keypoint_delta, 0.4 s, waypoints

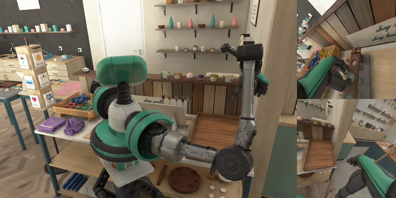R 351 319 732, -14 97 22, 85 1 53, 96, tips 15 -12 123, 21 106 124, 4 106 125, -13 107 122, -28 104 102. L -299 765 1701, 1 100 1, 26 1 -96, 16, tips 14 -32 124, 24 -64 125, 6 -62 125, -10 -43 56, -22 -42 51. Base. Camera 924, -2 40 92, 100 5 0

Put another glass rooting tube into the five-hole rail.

R499500500501500500501499500t500500500i500500500m500500500r500500500 L500506500495500515503500486t503480493i498511496m500507497r500500500l501501501 B500500500
